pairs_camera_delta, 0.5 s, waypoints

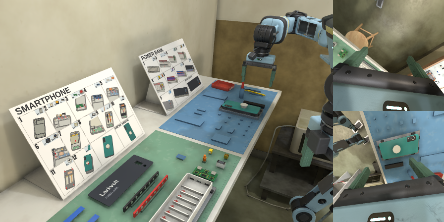R 405 -133 1190, 0 89 46, -86 -23 45, 110. L 318 140 543, 0 89 46, 8 46 -88, 110. Base. Camera 1418, 0 -89 -46

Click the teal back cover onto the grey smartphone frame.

done
